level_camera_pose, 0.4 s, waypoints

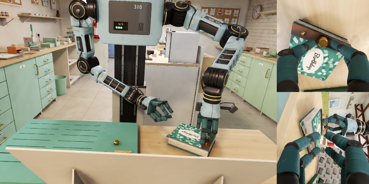R 145 371 762, 73 12 -67, 10 -99 -7, 9, tips 18 -13 131, 19 13 131, -19 13 131, -19 -13 131. L 270 377 624, 0 100 0, -17 0 -98, 29, tips 18 22 131, 19 -22 131, -19 -56 131, -19 56 131. Base. Camera 441, 1 33 94, 100 -4 0
R536593441573512433510401493009t500500500i500500500m500500500r500500500 L567594406500600500483500402029t500500500i500500500m500500500r500500500 B500500500

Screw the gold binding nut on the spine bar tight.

R536593441573512433510401493010 L569594402500600500573500432029i500501500
